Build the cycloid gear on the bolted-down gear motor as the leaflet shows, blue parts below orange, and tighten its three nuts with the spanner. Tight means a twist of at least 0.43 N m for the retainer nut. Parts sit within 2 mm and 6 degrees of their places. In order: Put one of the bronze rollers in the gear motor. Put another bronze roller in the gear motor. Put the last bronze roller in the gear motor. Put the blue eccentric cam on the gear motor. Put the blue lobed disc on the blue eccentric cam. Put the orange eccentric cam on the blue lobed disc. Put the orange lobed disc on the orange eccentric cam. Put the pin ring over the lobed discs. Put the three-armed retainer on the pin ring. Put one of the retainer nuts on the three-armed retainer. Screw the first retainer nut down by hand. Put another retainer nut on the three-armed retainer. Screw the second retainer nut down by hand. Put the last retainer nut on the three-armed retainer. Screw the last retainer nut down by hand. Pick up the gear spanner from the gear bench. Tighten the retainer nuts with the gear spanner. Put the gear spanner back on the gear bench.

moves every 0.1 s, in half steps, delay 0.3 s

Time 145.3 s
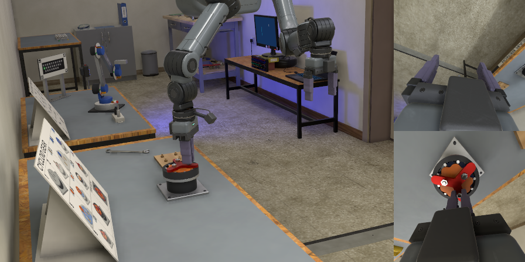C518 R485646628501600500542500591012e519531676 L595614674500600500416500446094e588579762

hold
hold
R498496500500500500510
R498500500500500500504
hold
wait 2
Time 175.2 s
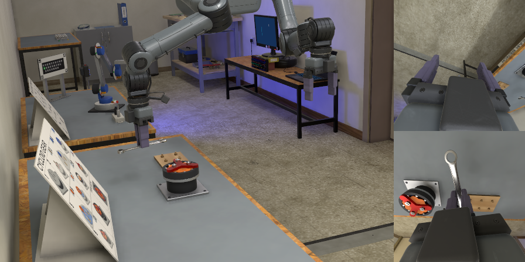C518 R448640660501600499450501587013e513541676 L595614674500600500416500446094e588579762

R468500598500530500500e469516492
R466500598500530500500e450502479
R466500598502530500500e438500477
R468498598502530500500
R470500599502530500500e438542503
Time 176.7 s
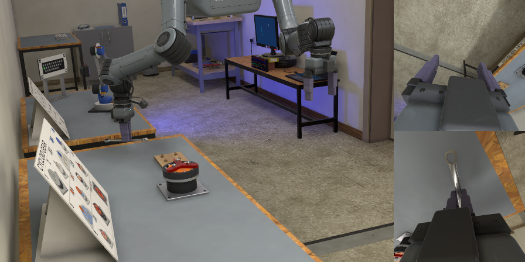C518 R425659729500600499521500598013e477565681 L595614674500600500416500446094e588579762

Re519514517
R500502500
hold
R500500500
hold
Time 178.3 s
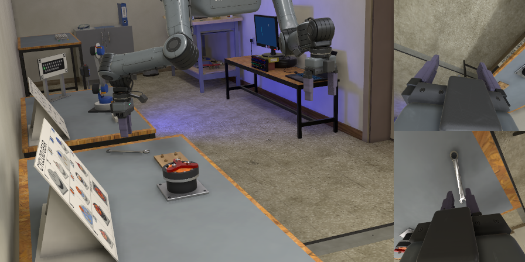C518 R425651728500600499521501598030e483571686 L595614674500600500416500446094e588579762

hold
hold
hold
hold
hold
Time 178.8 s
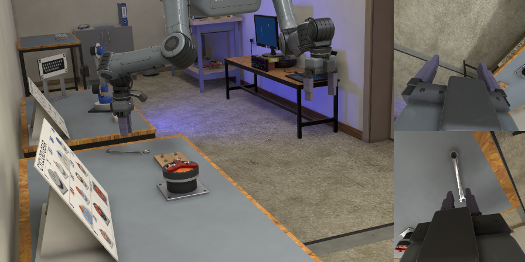C518 R425650729500600499521500598030e482570685 L595614674500600500416500446094e588579762

hold
hold
hold
hold
hold
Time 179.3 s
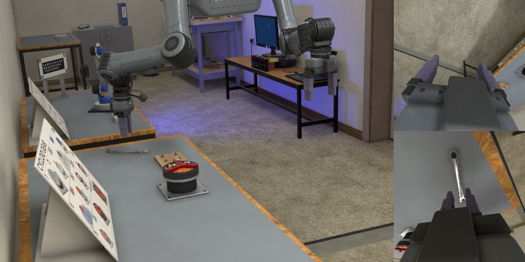C518 R425650729500600499521500598030e482570685 L595614674500600500416500446094e588579762

done
